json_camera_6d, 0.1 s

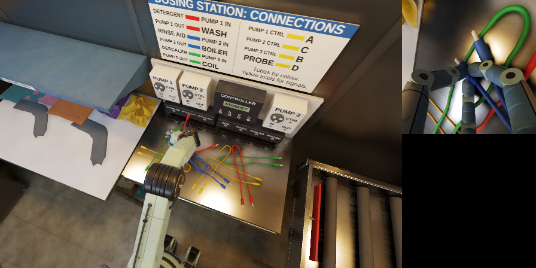R -180 26 1121, -54 -1 84, 60 70 39, 8, tips 0 -11 144, 11 1 144, -14 7 146. Base. Camera 1909, -2 -48 -88
{"arm": {"position": [-0.180, 0.026, 1.121], "rotation": [0.593, -0.714, 0.372, 0.598, 0.700, 0.390], "gripper": 0.008, "thumb": [0.000, -0.011, 0.144], "index": [0.011, 0.001, 0.144], "middle": [-0.014, 0.007, 0.146]}, "base": [0.000, 0.000, 0.000]}

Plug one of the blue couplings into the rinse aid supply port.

{"arm": {"position": [-0.181, 0.027, 1.123], "rotation": [0.592, -0.712, 0.377, 0.596, 0.702, 0.390], "gripper": 0.000, "thumb": [0.000, -0.001, 0.139], "index": [-0.006, -0.003, 0.135], "middle": [0.006, -0.003, 0.134]}, "base": [0.000, 0.000, 0.000]}
